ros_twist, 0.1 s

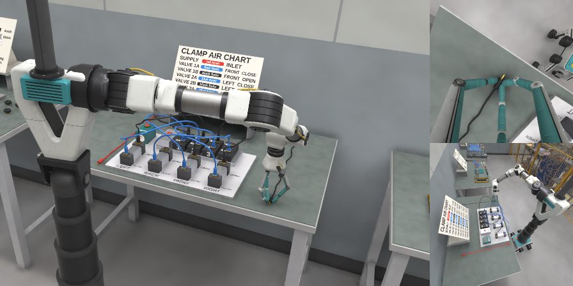R 297 -646 850, 0 0 -100, 13 99 0, 6, tips 0 -16 197, 4 5 196, -4 4 195. Base. Camera -1025 -636 1803, 86 14 -48, 18 -98 5

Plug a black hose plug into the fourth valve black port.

twist: {linear: {x: -0.132, y: 0.004, z: 0.000}, angular: {x: 0.00, y: 0.00, z: 0.14}}
gripper: {position: 0.017}
thumb: {thumb_x: 0.000, thumb_y: 0.000, thumb_z: 0.000}
index: {index_x: 0.000, index_y: 0.000, index_z: 0.000}
middle: {middle_x: 0.000, middle_y: 0.000, middle_z: 0.000}
cmd_vel: {linear: {x: 0.000, y: 0.000}, angular: {z: 0.00}}
